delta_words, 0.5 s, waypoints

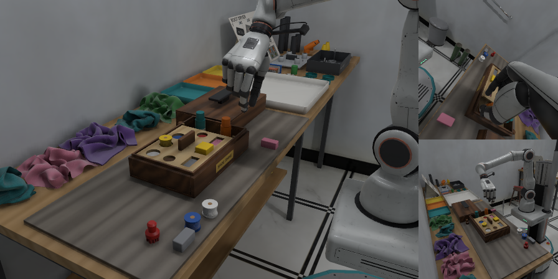R 115 373 994, -4 100 2, -52 -1 -85, 14, tips 22 42 176, 22 93 177, 9 61 102, -14 57 90, -30 56 82. Camera 536, 0 44 90, 100 -1 0

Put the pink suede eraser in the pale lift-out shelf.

R right 73 down 37 away 26 tipnear 1 ccw 1 tipright 2 open 6t500497500i499503501m500500504r500500503l500500503
